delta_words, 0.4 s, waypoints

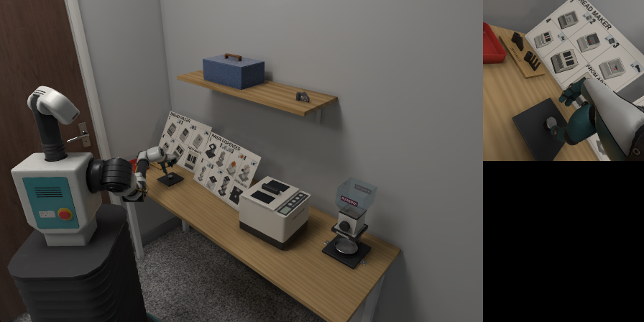R -428 964 1691, 5 98 20, 22 -21 95, 47, tips 15 16 124, 24 78 126, 6 78 125, -10 40 66, -22 39 60. Base. Camera 1804, 0 48 88, 100 0 0

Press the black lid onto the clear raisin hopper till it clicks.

R right 5 down 46 near 6 tipaway 0t499500500i500500500m500500500r500500501l501500500 B500500500
